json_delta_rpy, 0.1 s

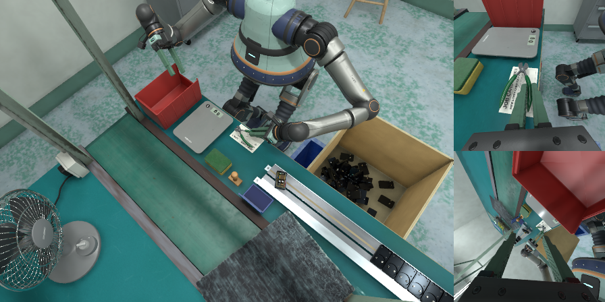R 436 -120 225, 23 79 -57, -76 -22 -61, 58. L 371 201 32, 13 -75 -65, -98 -20 2, 9. Camera 789 553 964, -27 -36 -89, -68 73 -9

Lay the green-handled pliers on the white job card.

{"left": {"rotation": {"roll": -0.1, "pitch": 0.0, "yaw": -0.1}, "grip": 0.00}}
